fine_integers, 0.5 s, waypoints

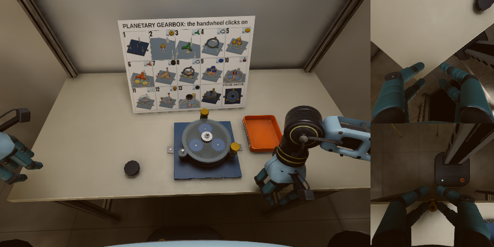R 234 -242 32, -37 0 -93, 0 100 0, 13, tips 19 -15 131, 19 15 131, -19 17 131, -19 -15 131. L 289 370 134, 0 0 -100, -65 -76 0, 28, tips 19 22 131, 19 -23 131, -19 -22 131, -19 21 131. Base. Head -1 56. Camera 123 -1 537, 56 -1 -83, -2 -100 0
23365,-24177,3152,58,-27587,56,1339,1865,-1496,13093,1857,1463,13106,-1857,1678,13066,-1857,-1467,13101,28932,36990,13436,29421,-10944,-5,2805,1862,2154,13060,1857,-2271,13145,-1857,-2179,13079,-1857,2146,13106,0,0,0,-223,9697

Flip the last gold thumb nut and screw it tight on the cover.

23366,-24169,3153,60,-27587,52,0,1865,-649,12790,1857,2,12606,-1857,383,12612,-1857,-119,12539,28927,36991,13437,29414,-10941,-3,2827,1862,2231,13061,1857,-2277,13140,-1857,-2204,13086,-1857,2153,13101,7,10,-3,-217,9695
